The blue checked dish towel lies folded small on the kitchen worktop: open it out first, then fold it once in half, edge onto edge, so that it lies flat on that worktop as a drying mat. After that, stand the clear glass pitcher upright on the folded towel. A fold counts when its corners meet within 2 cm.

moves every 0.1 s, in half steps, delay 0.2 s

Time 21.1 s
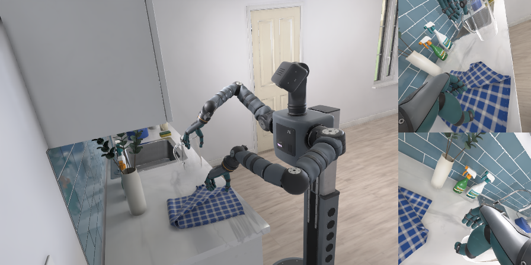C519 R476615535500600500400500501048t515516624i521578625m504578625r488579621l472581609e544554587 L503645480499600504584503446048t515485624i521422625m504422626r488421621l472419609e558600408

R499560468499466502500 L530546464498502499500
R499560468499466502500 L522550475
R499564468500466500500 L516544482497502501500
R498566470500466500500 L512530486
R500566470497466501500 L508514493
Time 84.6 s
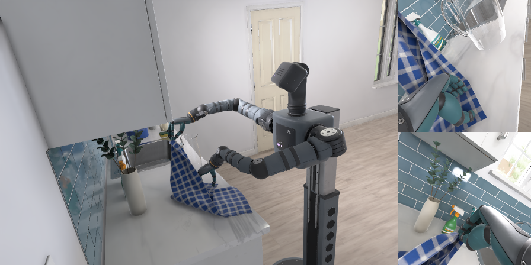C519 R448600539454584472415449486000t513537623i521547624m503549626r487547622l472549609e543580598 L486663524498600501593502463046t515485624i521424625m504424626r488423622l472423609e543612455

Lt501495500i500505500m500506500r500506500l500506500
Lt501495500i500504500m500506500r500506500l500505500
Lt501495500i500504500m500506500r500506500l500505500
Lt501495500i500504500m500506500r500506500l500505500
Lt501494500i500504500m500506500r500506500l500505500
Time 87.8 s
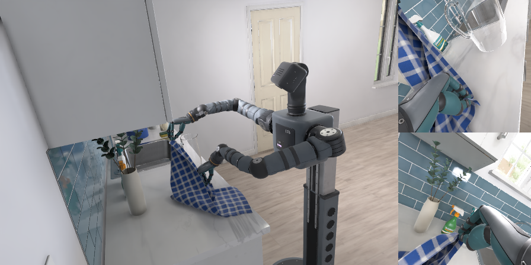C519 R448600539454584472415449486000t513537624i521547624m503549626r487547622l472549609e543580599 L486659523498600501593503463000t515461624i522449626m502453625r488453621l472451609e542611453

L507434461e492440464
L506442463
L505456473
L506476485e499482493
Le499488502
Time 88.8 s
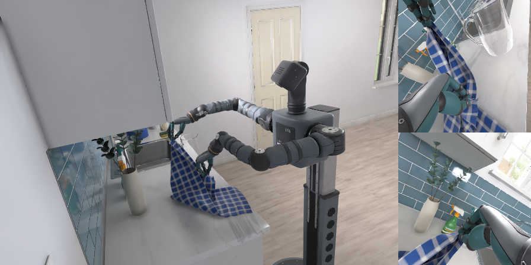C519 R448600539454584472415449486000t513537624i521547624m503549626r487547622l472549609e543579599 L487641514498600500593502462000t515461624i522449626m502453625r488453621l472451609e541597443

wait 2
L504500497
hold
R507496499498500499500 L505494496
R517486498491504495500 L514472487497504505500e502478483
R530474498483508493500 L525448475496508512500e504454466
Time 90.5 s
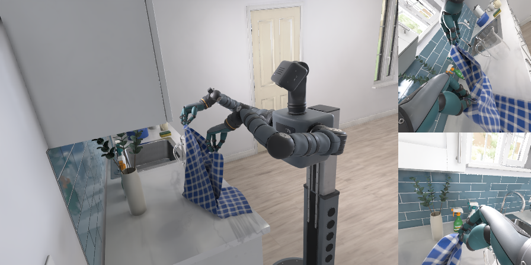C519 R469580538460573444408469525000t513537623i521547624m503549626r487547622l472549609e548589602 L502601494469595493578521441000t515460624i522449626m502453625r488453621l472451609e551575420

R544446498476512490500 L535412464496514516500
R541440499479510493500 L532410469499514515500
R538432500480510496500 L532406474501514514500
R536426501482508500500 L530404477504514514500
R536420501484508501500 L530404482506516514500
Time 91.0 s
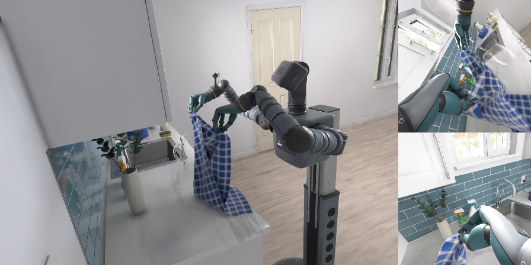C519 R480566537459562433410485541000t513537623i521547624m503549626r487547622l472549609e549586602 L510576484453588495565530431000t515460624i522449626m502453625r488453621l472451609e561568410

R536418501483510502500 L529406484508516515500
R533418502483510502500 L528406481509516514500
R533418502485508503500t507533483 L528406481509514514500
R534418500486508501500e511450488 L529404484508514515500
R536418501483508502500 L529406484508516515500
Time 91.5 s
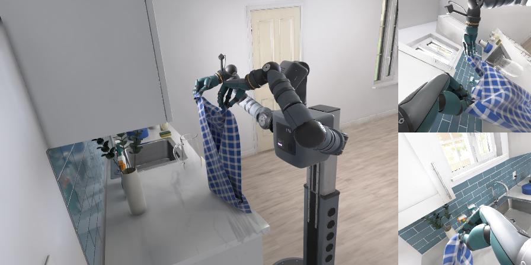C519 R488544537452550428414491551000t513537623i521547624m503549626r487547622l472549609e552573601 L517550480442581508550543425000t515460624i522449626m502453625r488453621l472451609e567563407

R533418502483510502500 L529406484509516514500
R534416500485510503500 L527406483509514514500
R534418500485508503500 L529406484508514515500
R534420500485508503500 L529406484508516515500
R536420501485508503500 L526408484508516515500
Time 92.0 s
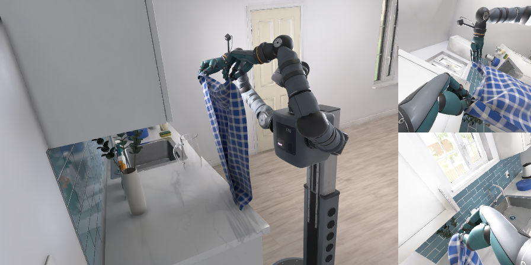C519 R497521538445538425419498559000t513538623i521547624m503549626r487547622l472549609e557559597 L523523476434572523532555423000t515460624i522448626m502453625r488453621l472451609e570556410

R531424501486510501500 L524414484508514515500e514464525
R525440500487508502500 L523432487505510512500
R520458497490504502500e504476480 L516452490505506507500
R512478499 L509476496503504504500
L504492497
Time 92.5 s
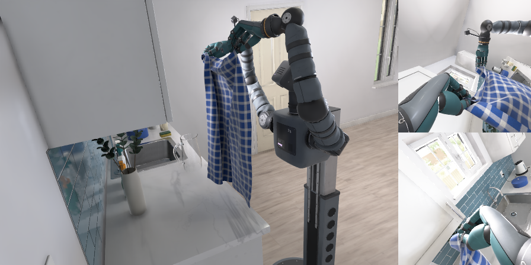C519 R504501538439527425423504564000t513538623i521547624m503549626r487547622l472549609e564546589 L529501473430562536515562423000t515460624i522449626m502453625r488453621l472451609e573547416

hold
hold
hold
L505500498
R505498498 L506500497
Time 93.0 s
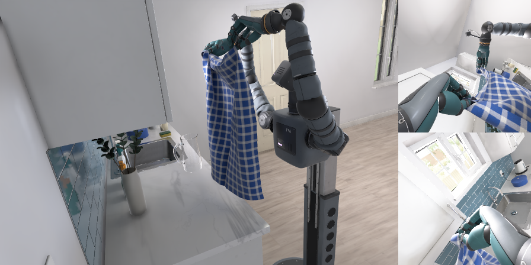C519 R504500538439526425424505564000t513538623i521547624m503549626r487547622l472549609e563545588 L529499473430561537514563423000t515460624i522449626m502453625r488453621l472451609e573545418

R505498498
hold
R505498498
hold
hold
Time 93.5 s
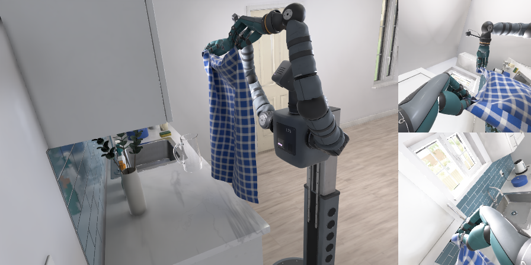C519 R505499538439526425424505564000t513538623i521547624m503549626r487547622l472549609e563545588 L530499473430561537514563423000t515460624i522449626m502453625r488453621l472451609e573546418

hold
hold
hold
hold
hold
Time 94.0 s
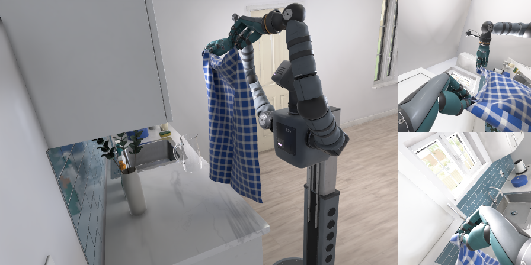C519 R505499538439526425424505564000t513538623i521547624m503549626r487547622l472549609e564545588 L530499473430561537514563423000t515460624i522449626m502453625r488453621l472451609e573546418

hold
hold
hold
hold
hold
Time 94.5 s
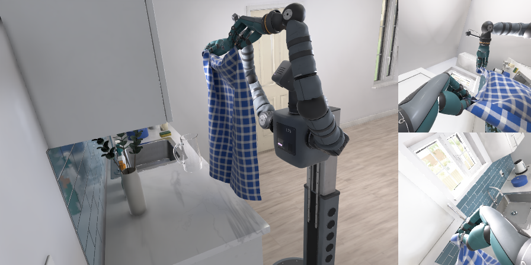C519 R505499538439526425424505564000t513538623i521547624m503549626r487547622l472549609e564545588 L530499473430561537514563423000t515460624i522449626m502453625r488453621l472451609e573546418

hold
hold
hold
hold
hold
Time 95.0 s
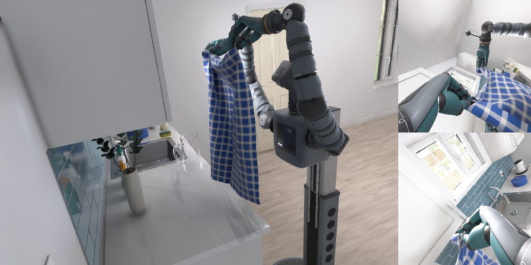C519 R505499538439526425424505564000t513538623i521547624m503549626r487547622l472549609e564545588 L530499473430561537514563423000t515460624i522449626m502453625r488453621l472451609e573546418

hold
hold
hold
hold
hold
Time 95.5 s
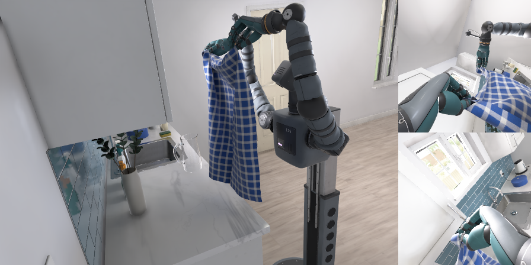C519 R505499538439526425424505564000t513538623i521547624m503549626r487547622l472549609e564545588 L530499473430561537514563423000t515460624i522449626m502453625r488453621l472451609e573546418

hold
hold
hold
hold
hold
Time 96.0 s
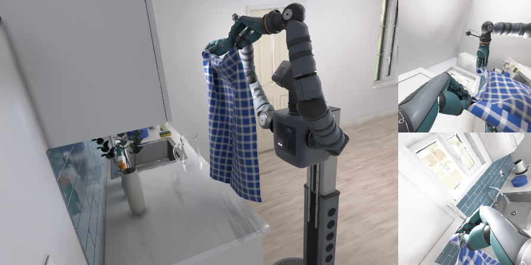C519 R505499538439526425424505564000t513538623i521547624m503549626r487547622l472549609e564545588 L530499473430561537514563423000t515460624i522449626m502453625r488453621l472451609e573546418

hold
hold
hold
hold
hold
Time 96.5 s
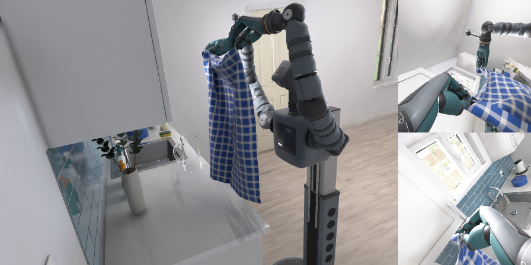C519 R505499538439526425424505564000t513538623i521547624m503549626r487547622l472549609e564545588 L530499473430561537514563423000t515460624i522449626m502453625r488453621l472451609e573546418

hold
hold
hold
hold
hold
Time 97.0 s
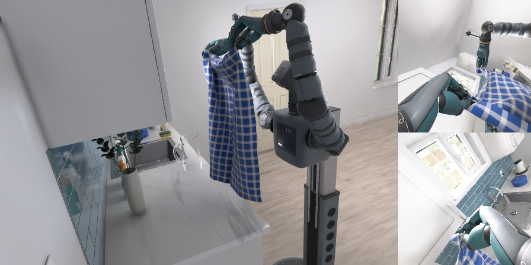C519 R505499538439526425424505564000t513538623i521547624m503549626r487547622l472549609e564545588 L530499473430561537514563423000t515460624i522449626m502453625r488453621l472451609e573546418

hold
R518502505500502500500 L519502503
R533506511499502502500 L537504508
R546506515 L548506512
R548506516 L547508513
R537512511 L536512512
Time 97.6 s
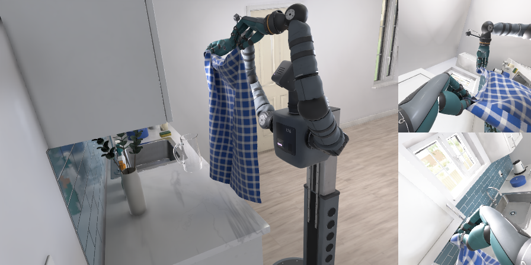C519 R507500539438525426424505565000t513538623i521547624m503549626r487547622l472549609e565546589 L533499474430561537514563423000t515460624i522449626m502453625r488453621l472451609e574546416

R522516505 L523516508
R503518499 L504520497
R489520494 L489520492500500500500
R473518486501500498500 L473520488499498502500
R460516481502502496500 L459518483496494503500
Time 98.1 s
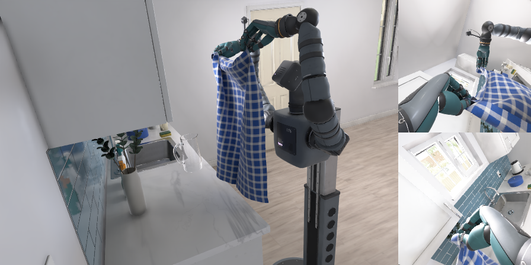C519 R515504542438525426424505565000t513538623i521547624m503549626r487547622l472549609e567550593 L540503476430561537514563423000t515460624i522449626m502453625r488453621l472451609e575548413

R449518477504502497500 L450518478494494503500
R442518476504502497500 L445518476494494503500
R439518475504502497500e471494487 L439518475494494503500
R439518475504502497500 L439518475495494506500
R439524475501502498500 L441526476491494509500e486522493
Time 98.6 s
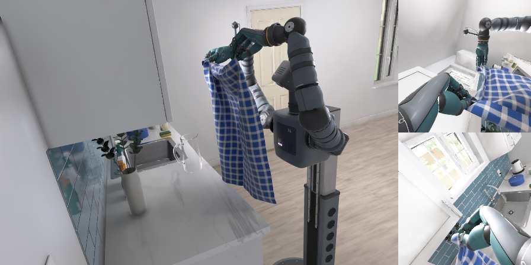C519 R502509537438528427425505566000t513538623i521547624m503549626r487547622l472549609e563550592 L527509471427560532516560422000t515460624i522449626m502453625r488453621l472451609e571553411

R441532476503504499500 L441536476488496510500e487526491
R441544474502506501500 L441544476485496512500
R438550472501506503500 L439550475483496516500
R437554474501506503500 L439556475480498517500
R439556475503506504500 L441558476479498518500
